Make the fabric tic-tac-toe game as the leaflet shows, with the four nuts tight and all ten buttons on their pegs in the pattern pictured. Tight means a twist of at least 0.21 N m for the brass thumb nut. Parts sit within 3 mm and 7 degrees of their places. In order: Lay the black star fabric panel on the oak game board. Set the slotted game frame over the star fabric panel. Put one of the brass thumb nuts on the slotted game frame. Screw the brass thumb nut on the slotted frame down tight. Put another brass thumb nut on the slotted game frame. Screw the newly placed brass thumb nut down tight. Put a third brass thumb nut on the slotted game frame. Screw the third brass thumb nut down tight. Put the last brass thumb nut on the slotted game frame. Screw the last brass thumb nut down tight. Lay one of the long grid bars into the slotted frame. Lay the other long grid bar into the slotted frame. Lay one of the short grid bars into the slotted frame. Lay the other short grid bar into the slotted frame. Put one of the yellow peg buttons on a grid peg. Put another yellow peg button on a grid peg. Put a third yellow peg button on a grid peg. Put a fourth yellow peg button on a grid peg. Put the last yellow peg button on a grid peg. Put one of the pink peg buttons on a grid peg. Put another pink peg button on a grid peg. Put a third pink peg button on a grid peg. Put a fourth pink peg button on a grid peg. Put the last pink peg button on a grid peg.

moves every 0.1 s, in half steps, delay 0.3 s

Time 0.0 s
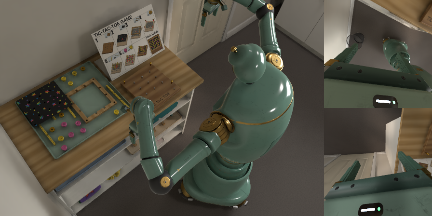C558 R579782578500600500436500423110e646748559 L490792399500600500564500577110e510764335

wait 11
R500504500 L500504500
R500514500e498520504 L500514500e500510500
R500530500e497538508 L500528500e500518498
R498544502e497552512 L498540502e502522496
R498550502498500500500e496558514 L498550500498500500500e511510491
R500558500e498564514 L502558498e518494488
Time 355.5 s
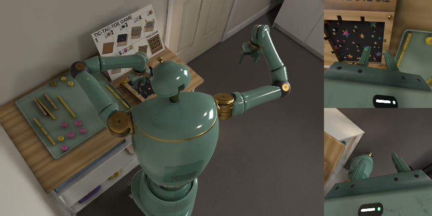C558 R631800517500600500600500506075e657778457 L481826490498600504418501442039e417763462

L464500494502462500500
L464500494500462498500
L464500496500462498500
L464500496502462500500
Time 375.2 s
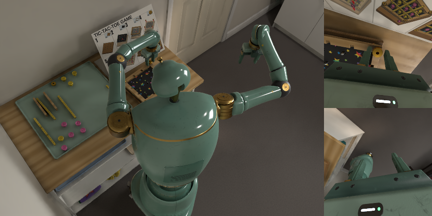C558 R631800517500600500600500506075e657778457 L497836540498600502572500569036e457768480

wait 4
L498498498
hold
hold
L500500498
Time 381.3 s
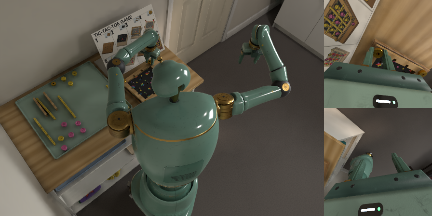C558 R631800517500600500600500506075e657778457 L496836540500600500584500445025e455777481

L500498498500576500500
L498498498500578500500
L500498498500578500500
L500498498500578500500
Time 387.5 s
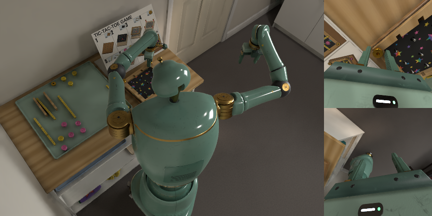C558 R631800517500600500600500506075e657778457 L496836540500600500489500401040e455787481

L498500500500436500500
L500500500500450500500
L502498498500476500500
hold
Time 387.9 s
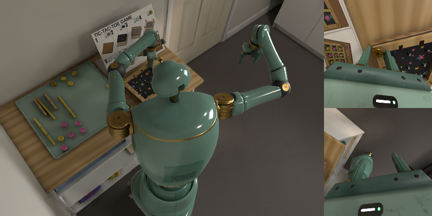C558 R631800517500600500600500506075e657778457 L496836540500600500535500406040e455785481

hold
hold
hold
hold
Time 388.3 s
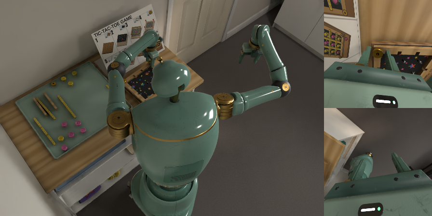C558 R631800517500600500600500506075e657778457 L496836540500600500555500417040e455784481

hold
L498498500500500500496
hold
L500498498500500500496
L500500498
L500500500500500500496
hold
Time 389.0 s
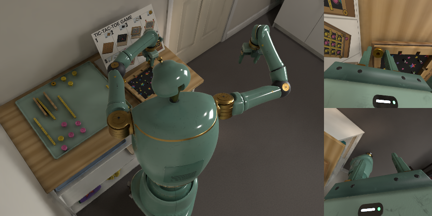C558 R631800517500600500600500506075e657778457 L496836540500600500555500416036e455784481

L500498498500500500496
hold
L498498498500500500496
hold
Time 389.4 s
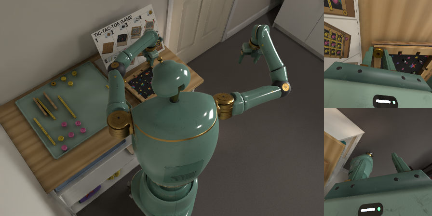C558 R631800517500600500600500506075e657778457 L496836540500600500555500416028e455784481

hold
L500498500
hold
hold
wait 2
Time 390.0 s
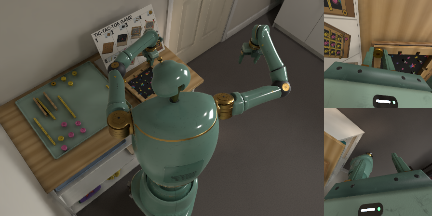C558 R631800517500600500600500506075e657778457 L496836540500600500555500416025e455784481

hold
hold
hold
L500498498
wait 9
L500498498500518500500
L500498498500550500500
L500498498500572500500
L500498498500580500500
L500498498500582500500
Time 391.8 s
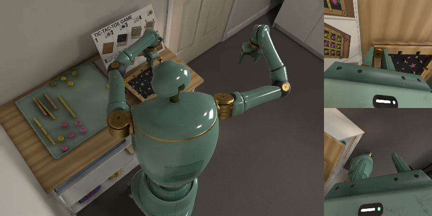C558 R631800517500600500600500506075e657778457 L496836540500600500551500414025e455784481

L500498498500582500500
L500498498500582500500
L500498498500582500500
L500498498500582500500
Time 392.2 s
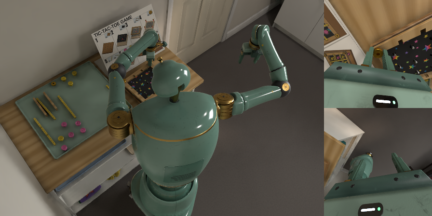C558 R631800517500600500600500506075e657778457 L496836540500600500498500400025e456787481

L500498498500582500500
L500498498500582500500
L500498498500582500500
L500498498500580500500
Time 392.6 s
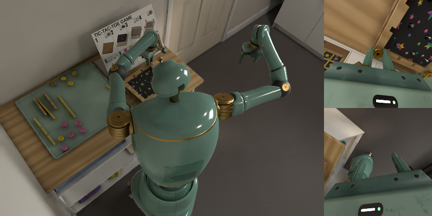C558 R631800517500600500600500506075e657778457 L496837540500600500442500419025e456790480

L500498498500580500500
L500498498500582500500
L500498498500582500500
L500498498500582500500
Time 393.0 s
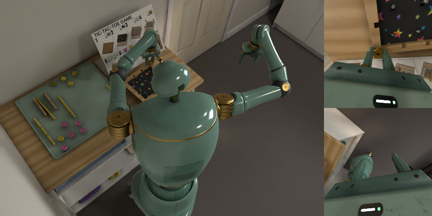C558 R631800517500600500600500506075e657778457 L496837540500600500406500466025e457792480

L500498498500582500500
L500498498500582500500
L500498498500580500500
L500498498500580500500
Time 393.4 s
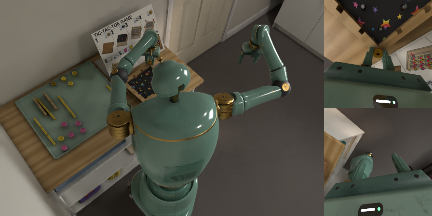C558 R631800517500600500600500506075e657778457 L496837540500600500403500525025e458795480

L500498498500564500500
L500498498500534500500
hold
hold
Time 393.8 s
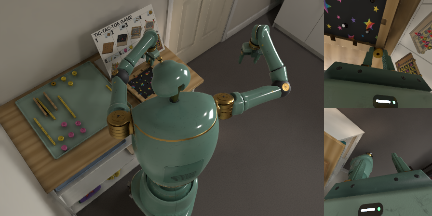C558 R631800517500600500600500506075e657778457 L496837540500600500433500575025e459797480

L500498498500500500514
hold
hold
hold
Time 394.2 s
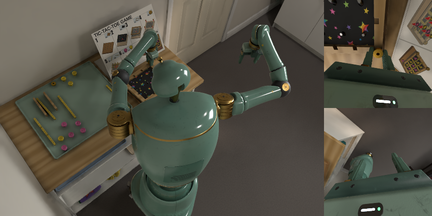C558 R631800517500600500600500506075e657778457 L496837540500600500445500584025e459797480

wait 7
L500500500500486500500
L500500500500462500500
L500498500500444500500
L498498498500436500500
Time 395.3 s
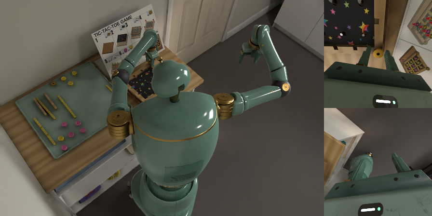C558 R631800517500600500600500506075e657778457 L496837540500600500446500584039e459797480

L498498498500436500500
L500498498500438500500
L500498500500438500500
L500498500500436500500
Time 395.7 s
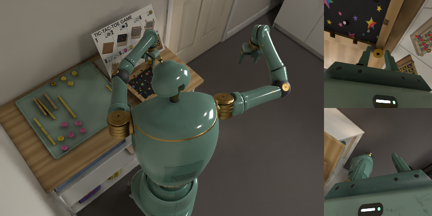C558 R632800517500600500600500506075e657778457 L496837540500600500420500559039e459796480

L500500498500436500500
L500498498500436500500
L500498500500438500500
L498498500500438500500
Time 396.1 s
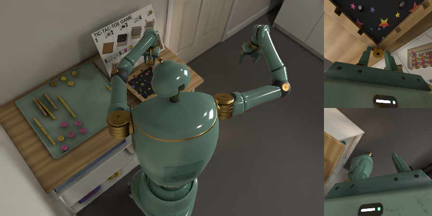C558 R632800517500600500600500506075e657778457 L496837540500600500401500517039e458794480

L498498500500438500500
L500498498500436500500
L500500498500436500500
L500500498500438500500
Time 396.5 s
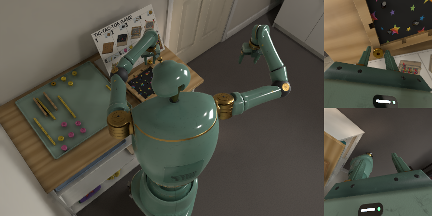C558 R632800517500600500600500506075e657778457 L496837540500600500404500471039e458793480

L500498500500438500500
L500498498500436500500
L500498498500436500500
L500498498500438500500
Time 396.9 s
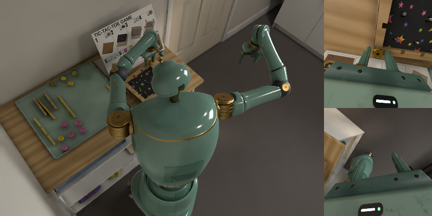C558 R631800517500600500600500506075e657778457 L496837540500600500427500431039e457792480

L500498500500438500500
L500498500500438500500
L500500498500436500500
L500500498500436500500
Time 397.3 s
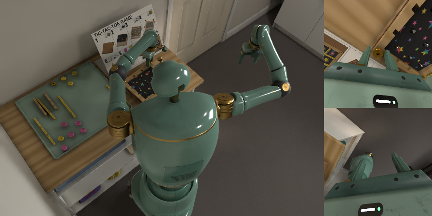C558 R631800517500600500600500506075e657778457 L496837540500600500466500406039e456790480

L500498498500438500500
L500498500500438500500
L500498498500436500500
L500498498500450500500
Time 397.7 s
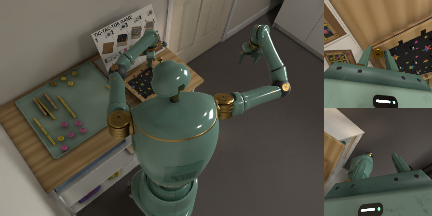C558 R631800517500600500600500506075e657778457 L496837540500600500512500401039e456788481

L498498498500476500500
hold
hold
L500498500
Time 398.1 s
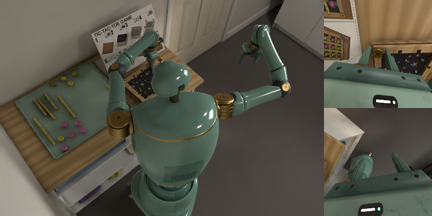C558 R631800517500600500600500506075e657778457 L496837540500600500552500415039e456786481

hold
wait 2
L500500500500500500496
hold
L500498498500500500496
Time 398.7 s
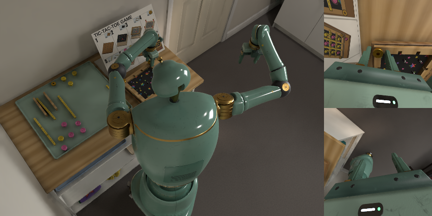C558 R631800517500600500600500506075e657778457 L496836540500600500554500416039e456786481

L500498498
L500498498500500500496
hold
L500500498500500500496
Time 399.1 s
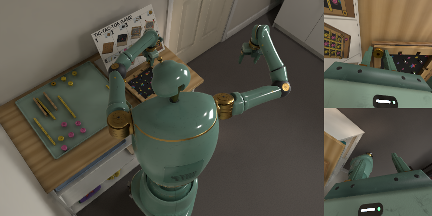C558 R631800517500600500600500506075e657778457 L496837540500600500554500416031e456786481

hold
L500500500500500500496
hold
hold
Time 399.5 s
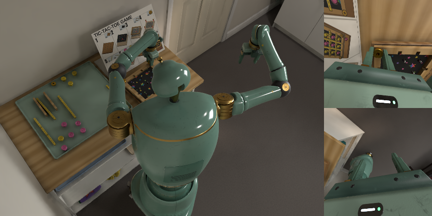C558 R631800517500600500600500506075e657778457 L496837540500600500555500416025e456786481

hold
hold
hold
L500498500
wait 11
L500498498500518500500
L500498498500550500500
L500498498500574500500
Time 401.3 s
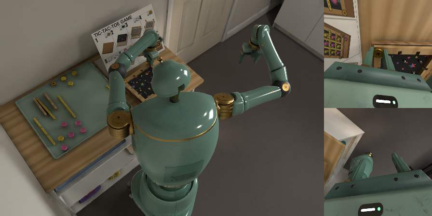C558 R631800517500600500600500506075e657778457 L496837540500600499555500416025e456786481

L500498498500580500500
L500498498500580500500
L500498498500582500500
L500498498500582500500
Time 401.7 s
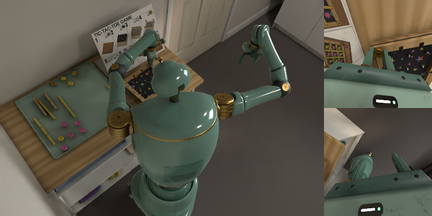C558 R631800517500600500600500506075e657778457 L496837540499600500526500403025e456788481

L500498498500582500500
L500498498500582500500
L500498498500582500500
L500498498500582500500
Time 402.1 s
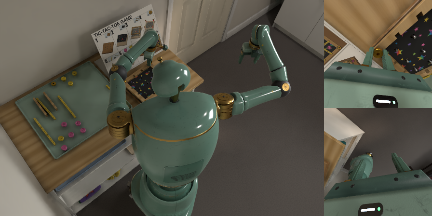C558 R631800517500600500600500506075e657778457 L496837540499600500468500405025e457790480

L500498498500580500500
L500498498500580500500
L500498498500582500500
L500498498500582500500
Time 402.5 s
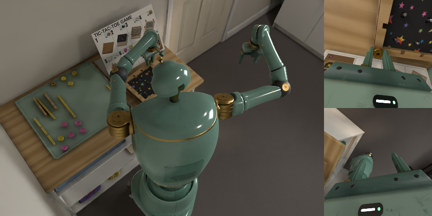C558 R631800517500600500600500506075e657778457 L496837540499600500420500440025e457793480

L500498498500582500500
L500498498500582500500
L500498498500582500500
L500498498500582500500
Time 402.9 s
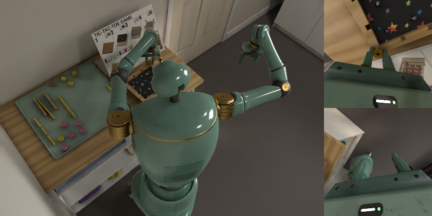C558 R631800517500600500600500506075e657778457 L496837540500600501400500496025e458795480

L500498498500582500500
L498498498500580500500
L498498498500562500500
L500498498500532500500
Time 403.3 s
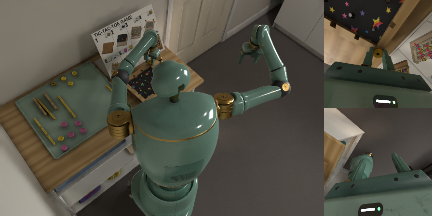C558 R631800517500600500600500506075e657778457 L496837540500600501415500553025e459797479

hold
hold
hold
L500498498500500500515
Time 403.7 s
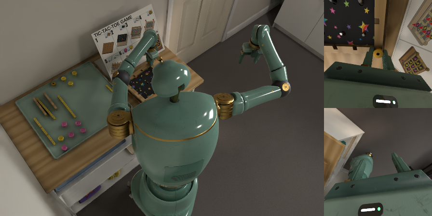C558 R632800517500600500600500506075e657778457 L496837540500600501445500584025e460799479

hold
hold
hold
hold
hold
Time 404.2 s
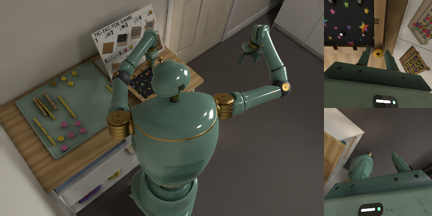C558 R631800517500600500600500506075e657778457 L496837540500600501446500584040e460798479

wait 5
L500500500500486500500
L500500500500462500500
L500498500500444500500
L498498500500436500500
L498498498500436500500
L500498498500436500500
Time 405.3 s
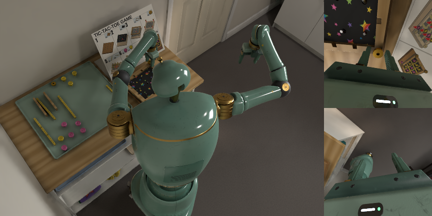C558 R631800517500600500600500506075e657778457 L496837540500600500436500576040e460798479

L500498498502438500500
L500498500502438500500
L500498500500438500500
L500498498500436500500
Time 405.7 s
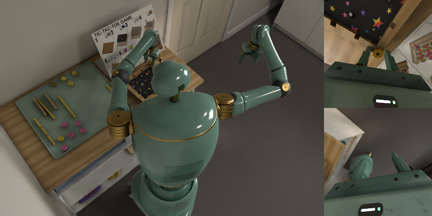C558 R631800517500600500600500506075e657778457 L496837540500600500408500539040e459797480

L500498498500436500500
L500498498500438500500
L500500500500438500500
L498500500500436500500
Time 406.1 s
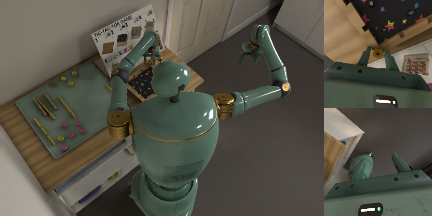C558 R632800517500600500600500506075e657778457 L496837540499600501400499494040e458795480

L498498498500436500500
L500498498500438498500
L500498498500438500500
L500498500500436500500
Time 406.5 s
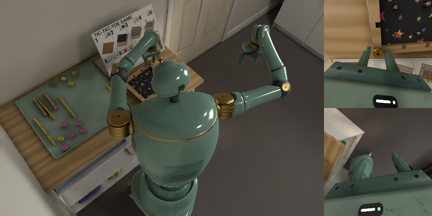C558 R632800517500600500600500506075e657778457 L496837540499600501414499450040e458794480

L500498500500436500500
L498498498500438500500
L498498498500438500500
L500500498500438500500
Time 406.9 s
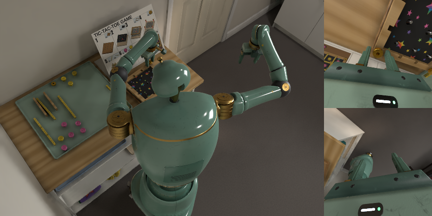C558 R631800517500600500600500506075e657778457 L496837540499600500445500416040e457792480

L500500498500436500500
L500498500500436500500
L500498500500438500500
L500498498500438500500
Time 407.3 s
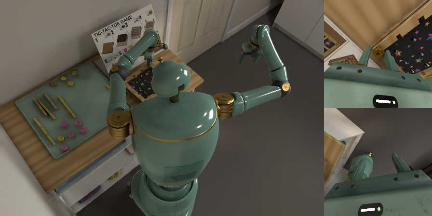C558 R631800517500600500600500506075e657778457 L496837540499600500488500401040e457790480

L500498498500436500500
L500498498500450500500
L502498498500476500500
hold
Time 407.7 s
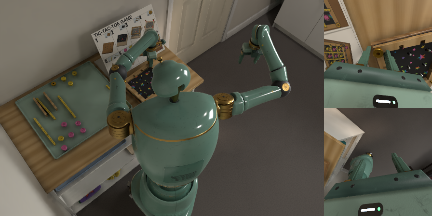C558 R632800517500600500600500506075e657778457 L496837540499600499534500406040e457789481

hold
hold
hold
hold
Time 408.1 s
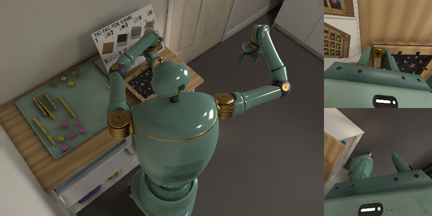C558 R631800517500600500600500506075e657778457 L496837540499600499555500416040e457788481

hold
L498500498500500500496
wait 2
L500498500500500498496
hold
L500498500500500500496
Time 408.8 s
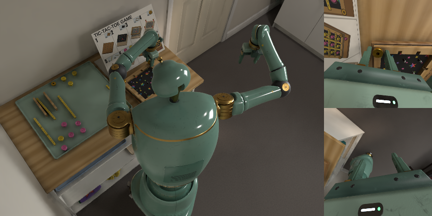C558 R631800517500600500600500506075e657778457 L496837540499600499554500416036e456788481

hold
L500498498500500500496
hold
L500500498500500500496
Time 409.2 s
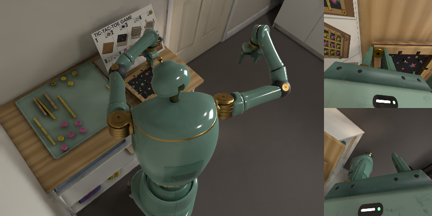C558 R631800517500600500600500506075e657778457 L496837540500600499554499416028e456788481

hold
hold
hold
hold
hold
L500498500
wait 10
L500498498
hold
hold
L500498498500506500500
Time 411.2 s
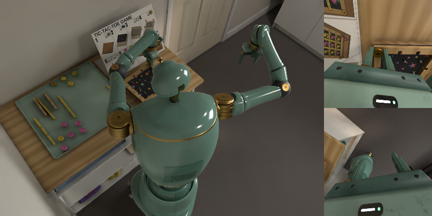C558 R631800517500600500600500506075e657778457 L496837540500600499555499416025e457788481

L500498498500534500500
L500498498500564500500
L500498500500578500500
L500498498500580500500
